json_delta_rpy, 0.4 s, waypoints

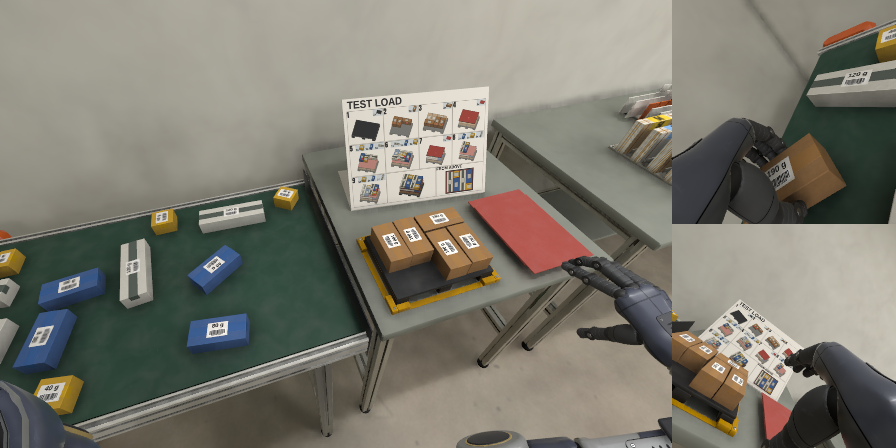R 431 -357 172, 64 30 -71, 64 30 71, 96, tips 15 -12 123, 21 106 124, 4 106 125, -13 107 122, -28 104 102. L 197 834 52, 6 16 -99, -33 -93 -17, 50, tips 15 -13 124, 21 -78 125, 4 -78 125, -12 -79 122, -28 -79 109. Base. Camera 112 12 642, 68 8 -73, 12 -99 0

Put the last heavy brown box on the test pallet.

{"right": {"position": {"x": -0.1, "y": -0.3, "z": -0.1}, "rotation": {"roll": 0.1, "pitch": 0.0, "yaw": 0.0}, "thumb": {"thumb_x": 0.0, "thumb_y": 0.1, "thumb_z": 0.0}, "index": {"index_x": 0.0, "index_y": -0.1, "index_z": 0.0}, "middle": {"middle_x": 0.0, "middle_y": -0.1, "middle_z": 0.0}, "ring": {"ring_x": 0.0, "ring_y": -0.1, "ring_z": 0.0}}, "left": {"position": {"x": 12.1, "y": -45.8, "z": 52.6}, "rotation": {"roll": 0.3, "pitch": 0.1, "yaw": -2.8}, "grip": 0.36, "thumb": {"thumb_x": 0.0, "thumb_y": -13.1, "thumb_z": -1.9}, "index": {"index_x": -0.1, "index_y": 7.3, "index_z": -0.9}, "middle": {"middle_x": 0.0, "middle_y": 3.9, "middle_z": -0.9}, "ring": {"ring_x": 0.1, "ring_y": 1.8, "ring_z": -0.2}, "little": {"little_x": -0.3, "little_y": -0.3, "little_z": 0.0}}}
